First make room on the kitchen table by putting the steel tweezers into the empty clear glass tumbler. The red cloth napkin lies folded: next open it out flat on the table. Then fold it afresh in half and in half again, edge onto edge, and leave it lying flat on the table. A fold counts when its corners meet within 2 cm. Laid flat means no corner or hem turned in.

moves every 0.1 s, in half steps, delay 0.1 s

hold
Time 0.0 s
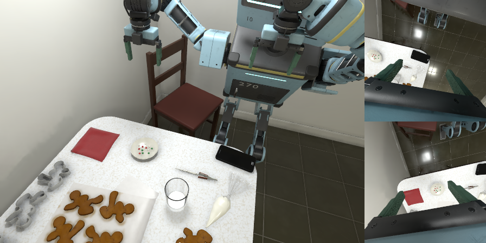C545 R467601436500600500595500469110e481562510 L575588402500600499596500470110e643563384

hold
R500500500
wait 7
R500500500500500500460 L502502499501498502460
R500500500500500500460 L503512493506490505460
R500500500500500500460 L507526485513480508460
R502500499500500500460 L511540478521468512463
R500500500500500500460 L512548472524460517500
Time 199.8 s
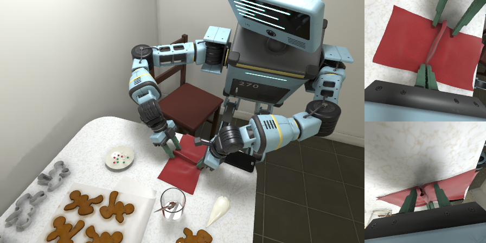C545 R499677384546584473551499586044e459617473 L523678370461591513532501595003e619615376

R504510498
R505510497503500500500
R504510498
R503510500
hold
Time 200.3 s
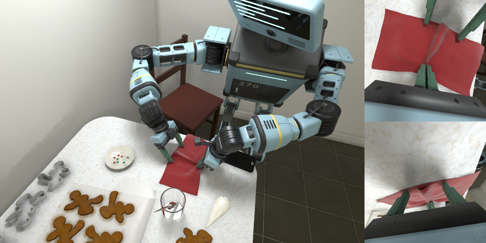C545 R500677383546585473551499586083e459618472 L523678370461591513532501595003e619615376

hold
R503510500503500500511
hold
R501510498
hold
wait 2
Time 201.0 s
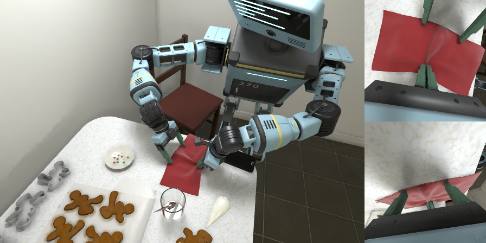C545 R500677383546585473551499586094e459618471 L523678370461591513532501595003e619615376

hold
hold
R500498500
R500490500
R500490500
R500494500
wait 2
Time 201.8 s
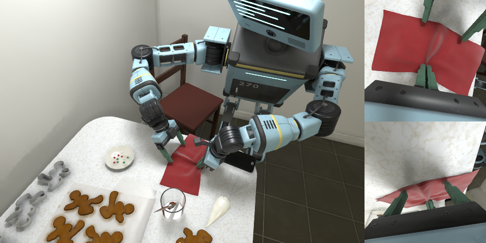C545 R500675383546585474551498586094e459617471 L523678370461591513532501595003e619614376

hold
hold
R497502497502494510494
R494504495506490518500
R494508492507488522494
R494512492509490521500
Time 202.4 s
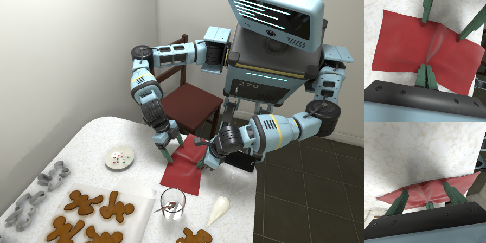C545 R499676382538590480546500589082e460616467 L523678370461591513532501595003e619614376

R495508496507494514494
hold
R500502500500500500494
hold
R500500500500500500494
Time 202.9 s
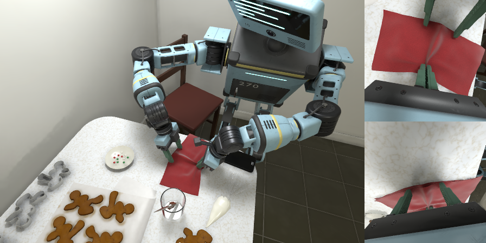C545 R499677382534593483544500590070e461616464 L523678370461591513532501595003e619614376

R500502500
R500504500500500500494
R500506500
R498506499500500500494
R498508499
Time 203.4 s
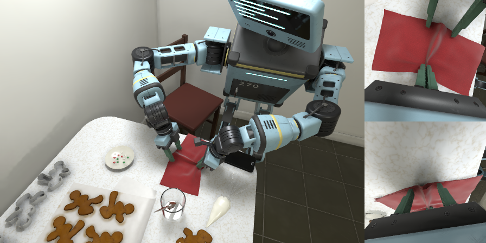C545 R499677382534593483544500590053e461616464 L523678370461591513532501595003e619615376

R500508500500500500494
hold
R500508500500500500494
hold
hold
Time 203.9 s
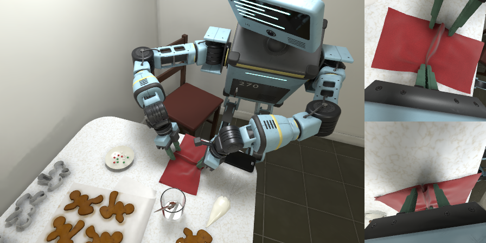C545 R499677382534593483544500590041e461616464 L523678370461591513532501595003e619615376

hold
R498496499500500500494
R498494499
R498494496499500502494
R497498495
R498500496500500500500
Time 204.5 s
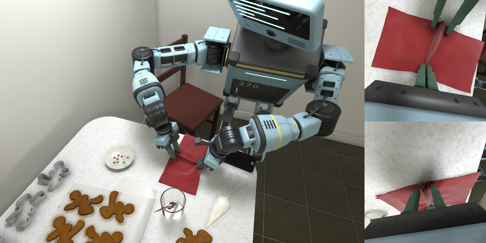C545 R499676381533593483544501590029e461616464 L523678370461591513532501595003e619614376

R498502499
R498508499
R498512499
R500510500
R500508500500500500497
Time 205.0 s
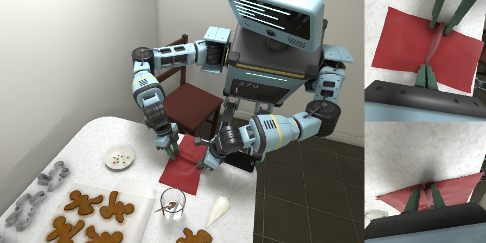C545 R499677381534593483544501590029e461616464 L523678370461591513532501595003e619615376

R500506500500500500496
R500506500500500500509
hold
hold
hold
R499508502500500500494
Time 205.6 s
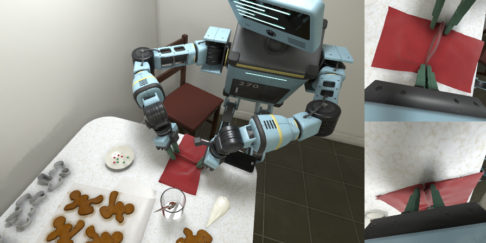C545 R499677381534593483544501590027e461616464 L523678370461591513532501595003e619615376

R499506502
hold
R500506500502500501494
hold
R498506499500500500494
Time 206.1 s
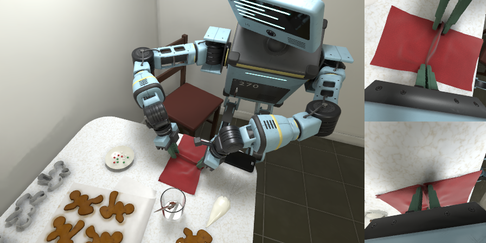C545 R499677381533593483544501590016e461616464 L523678370461591513532501595003e619615376

hold
R499506502500500500497
hold
R500506500502500501497
hold
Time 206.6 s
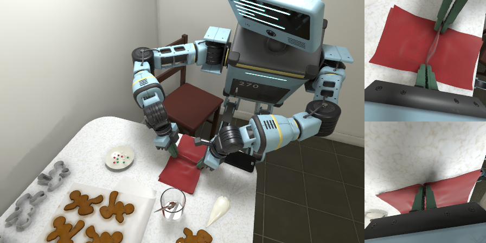C545 R499677381533593483543501590003e461616464 L523678370461591513532501595003e619615376

hold
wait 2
R499486502501502498504 L500486500
R499468502 L500466500
R498454499500500500500 L500452500
R500452500 L502454501
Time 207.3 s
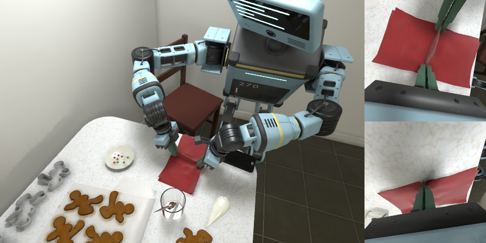C545 R498673381534593483544500590003e461615464 L523674370461591513532501595003e620611376

R500470500 L500470500
hold
hold
hold
R501482498500496500500 L503482503
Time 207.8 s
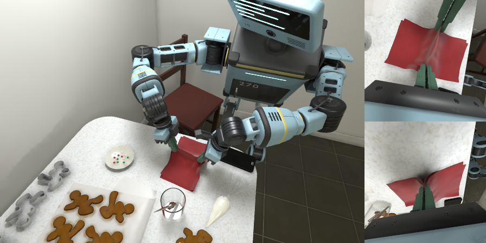C545 R498667381534593483544500590003e461614464 L523669370462591513532500595003e620609376

R501460498500492500500 L503462505500498500500
R502438501499486502500 L505440510502496501500
R505426507500484500500e502470494 L507426516
R509422521503486500500 L512420529502498501500
R513426537504490498500 L516424546504498501500
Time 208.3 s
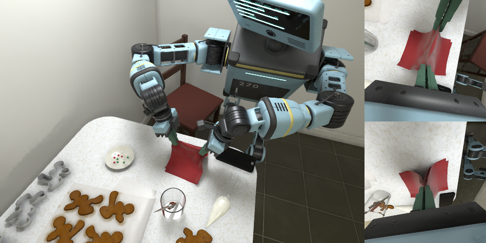C545 R499653382535593487534500594003e461608463 L525654373461591512530500595003e624599375

R517434554507494498500 L520432559506498500500
R522442566510498498500 L522442569508500497500
R527456579515500495500 L526456580514500496500e514466502
R528470587522500493500 L528470584521500494500e516476500
R530486591530500489500 L530486591525502492500e511496496
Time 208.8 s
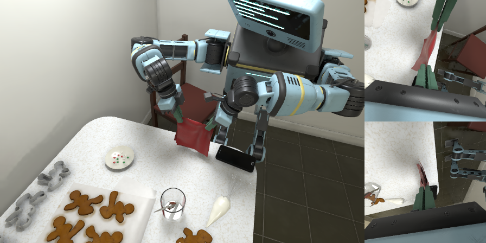C545 R505637399538592496531491595003e459605472 L531639391462590519529492595003e629589375

R530500594535500487500 L528500593529502491500e505512494
R528520590536500489500 L528520587530500489500
R526538580533500489500e498514530 L524536579529500491500
R518562555523500491500e498516524 L517562554519500493500
R509578523511498496500 L506580521508500497500
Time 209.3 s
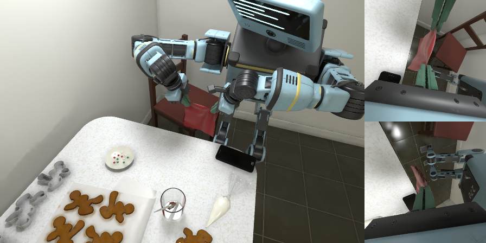C545 R512642422546586522529462588003e458608481 L538643414469585542527466590003e630596373

R496582489 L495584488500500500500
R487574460 L487574460496500502500
R480560438 L481560436492500503500
R476548427 L477548425489500504500
R474538420e513504430 L474536420489500504500
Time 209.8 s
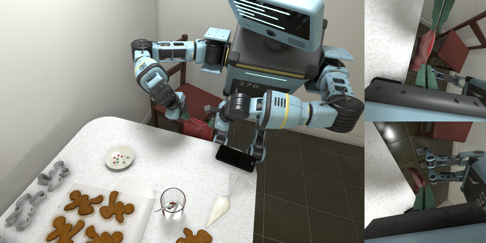C545 R509661414547585526528458587003e459613471 L535663406468586540528468590003e628607372

R472532416e516502429 L474532417489500504500
R472526413e520506428 L475528415486500504500
R472526416e524510429 L474526417486498504500
R472522413e531508424 L472520416488498505500
R472520413e537508421 L472520416488500505500
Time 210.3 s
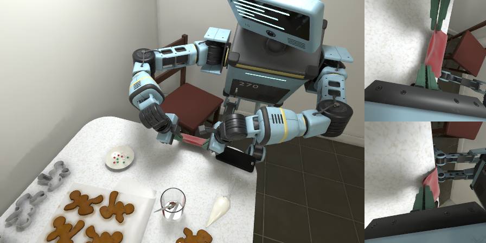C545 R502669391547584526528458587003e466615450 L528671383466589531529479593003e623613374

R473518418 L474518420486500504500
R475514425 L476514427486500504500
R481510442 L482510445489498504500
R487506460 L487508463492498503500
R494502479 L493502481
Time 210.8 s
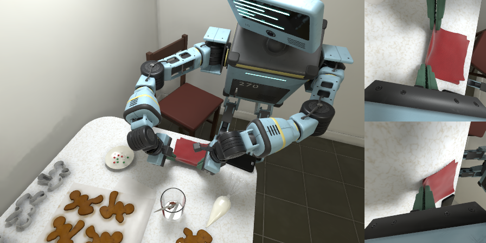C545 R496673372547584525528458587003e476618434 L522675364463590521529490595003e615617379

hold
L500500500
hold
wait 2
R498500499
R497498500
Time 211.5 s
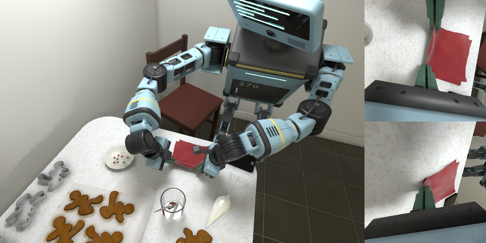C545 R496673371547585525528459587003e477618433 L522675363462590520529491595003e614617379

hold
hold
hold
R500506497 L500506497496500502500
R498512496 L498512496492500503500
R498512493 L497512492493500502500
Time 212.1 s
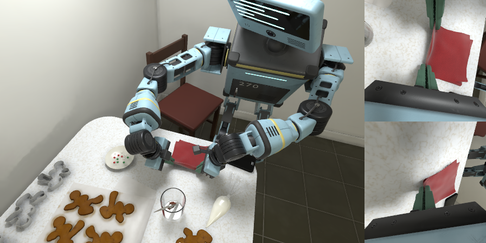C545 R495675370547584525528459587003e477618432 L522676362461590517529494596003e615617379

R498508490 L496508489496500502500
R497504492
hold
L500504497
hold
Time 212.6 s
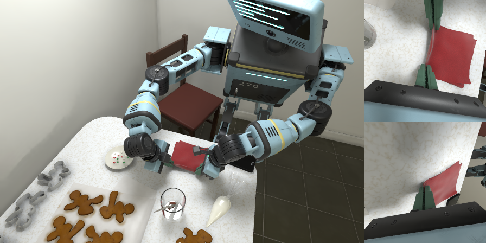C545 R495675369547585525528459587003e479619431 L521677361460590516529496596003e615617379

hold
hold
L500500500
hold
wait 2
L500500500
